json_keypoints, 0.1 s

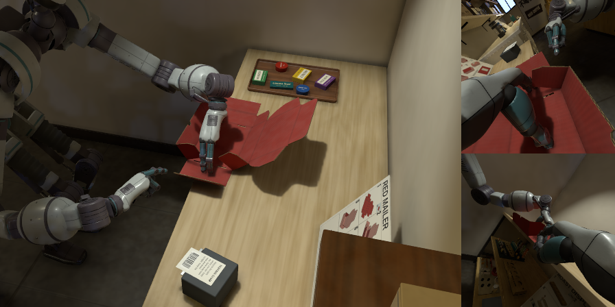R 611 -280 793, 35 54 -77, 41 65 64, 0, tips 44 96 117, 40 137 149, 8 50 80. L 746 -79 820, 2 -3 -100, -10 99 -3, 119, tips 21 14 151, 30 -130 154, 6 -131 154. Base. Camera 1090 -1298 1979, -16 72 -67, 97 23 2
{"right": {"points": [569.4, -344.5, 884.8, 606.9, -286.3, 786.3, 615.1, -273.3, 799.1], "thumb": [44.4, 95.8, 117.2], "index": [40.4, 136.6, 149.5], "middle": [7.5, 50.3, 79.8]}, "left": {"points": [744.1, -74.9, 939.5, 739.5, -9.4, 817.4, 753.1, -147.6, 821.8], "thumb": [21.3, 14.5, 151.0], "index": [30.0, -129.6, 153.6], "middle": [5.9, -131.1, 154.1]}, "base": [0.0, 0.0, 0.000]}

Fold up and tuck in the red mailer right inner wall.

{"right": {"points": [571.4, -345.3, 883.2, 608.6, -287.1, 784.6, 616.8, -274.1, 797.4], "thumb": [44.3, 95.9, 117.0], "index": [40.3, 136.9, 149.6], "middle": [7.5, 50.0, 80.3]}, "left": {"points": [746.8, -78.5, 925.7, 739.8, -14.1, 805.9, 753.3, -142.4, 805.6], "thumb": [24.7, 9.1, 152.5], "index": [29.6, -130.2, 153.0], "middle": [4.7, -127.2, 156.1]}, "base": [-0.1, 0.0, 0.000]}
